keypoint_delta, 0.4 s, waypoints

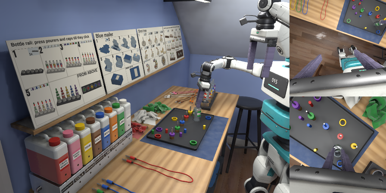R 350 547 1351, -17 98 0, 2 0 100, 25. L 470 210 903, 0 100 0, 2 0 100, 128. Base. Camera 1548, 0 34 94, 100 0 0

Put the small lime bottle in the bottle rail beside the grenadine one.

R500467499501499514500499488 B500500500
